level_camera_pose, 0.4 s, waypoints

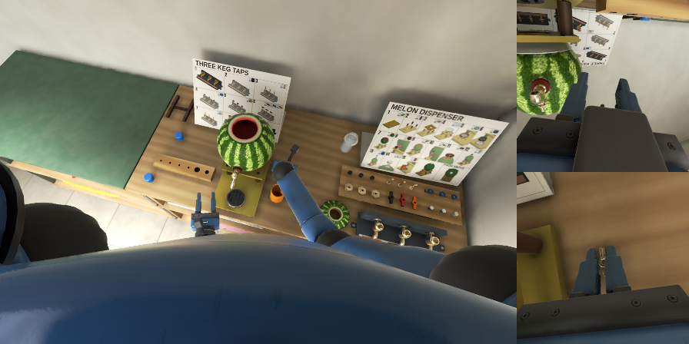R 121 922 439, 15 84 52, 95 1 -30, 13. L -194 832 268, -10 12 99, -99 -14 -8, 40. Base. Camera 962, 0 91 41, 100 0 0
R530731360515584552595501470013 L451708317490512599401486492040 B500500500

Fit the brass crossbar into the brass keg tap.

R536723355516586548575521437010
